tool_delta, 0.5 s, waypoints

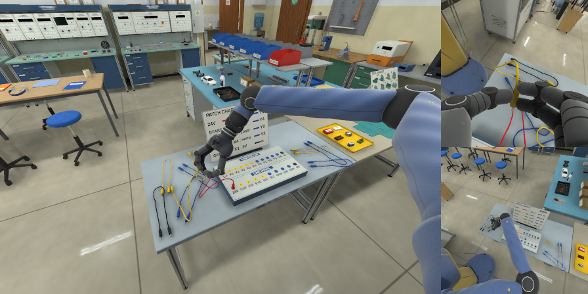R -72 539 512, -54 74 -40, -68 -11 72, 4, tips 0 -13 159, 15 13 158, -15 13 161. Base. Head -5 38. Camera 753, 0 62 78, 100 0 0

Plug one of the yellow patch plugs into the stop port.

R422466445455527537496t500514491i500494497m500485492 B500500500
